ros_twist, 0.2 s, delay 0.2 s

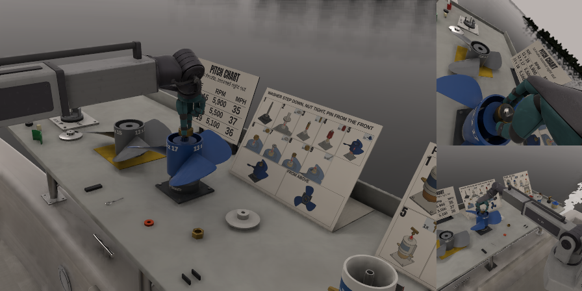R 755 -190 1017, 0 0 -100, 87 50 0, 34, tips 15 15 122, 23 63 123, 6 64 123, -8 29 64, -17 31 56. Base. Camera -207 -883 1470, 79 48 -39, 53 -85 4

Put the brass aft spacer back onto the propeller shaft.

twist: {linear: {x: -0.004, y: 0.001, z: -0.042}, angular: {x: 0.00, y: 0.00, z: 0.00}}
gripper: {position: 0.019}
thumb: {thumb_x: 0.000, thumb_y: 0.000, thumb_z: 0.000}
index: {index_x: 0.000, index_y: 0.000, index_z: 0.000}
middle: {middle_x: 0.000, middle_y: 0.000, middle_z: 0.000}
ring: {ring_x: 0.000, ring_y: 0.000, ring_z: 0.000}
little: {little_x: 0.000, little_y: 0.000, little_z: 0.000}
cmd_vel: {linear: {x: 0.000, y: 0.000}, angular: {z: 0.00}}
